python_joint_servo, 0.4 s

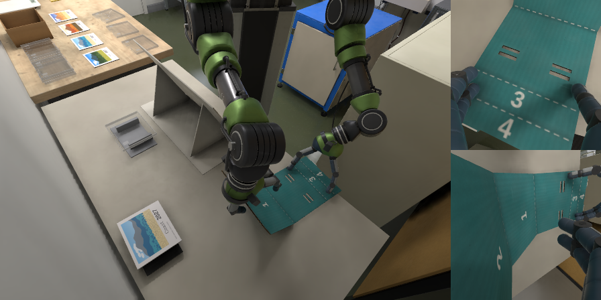R joints -6 11 77 -11 -85 -106, 513 -133 122, -18 44 -88, -34 81 48, 82, tips 0 -51 146, 12 49 147, -12 49 147. L joints 3 -5 68 52 -82 4, 422 81 21, 48 -48 -74, -75 -66 -6, 119, tips 0 68 145, 12 -67 146, -12 -68 146. Torso joints 836. Base. Camera 771 -284 654, -61 14 -78, 17 98 5
right.servo_j([-0.101, 0.198, 1.348, -0.189, -1.484, -1.855])
right.gripper.move(0.082)
right.move_thumb(0.000, -0.051, 0.146)
right.move_index(0.012, 0.049, 0.147)
right.move_middle(-0.012, 0.049, 0.147)
left.servo_j([0.048, -0.092, 1.178, 0.915, -1.428, 0.068])
left.gripper.move(0.119)
left.move_thumb(0.000, 0.068, 0.145)
left.move_index(0.012, -0.067, 0.146)
left.move_middle(-0.012, -0.068, 0.146)
torso.move(0.836)
base.move(0.000, 0.000, 0.000)

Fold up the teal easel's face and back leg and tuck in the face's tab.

right.servo_j([-0.298, 0.122, 1.428, -0.277, -1.530, -1.661])
right.gripper.move(0.083)
right.move_thumb(0.000, -0.050, 0.146)
left.servo_j([0.038, -0.087, 1.151, 0.910, -1.400, 0.059])
left.move_thumb(0.000, 0.068, 0.146)
left.move_index(0.012, -0.068, 0.147)
left.move_middle(-0.012, -0.068, 0.147)
torso.move(0.835)
